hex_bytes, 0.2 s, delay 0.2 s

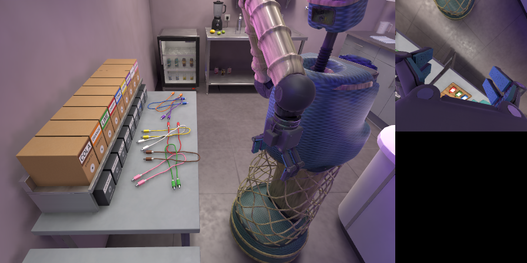R 227 457 442, 0 100 0, 47 0 -88, 112. Base. Camera 1637, 0 61 79, 100 -1 0

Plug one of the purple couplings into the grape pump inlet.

7FE80B8028008008000028008006D0
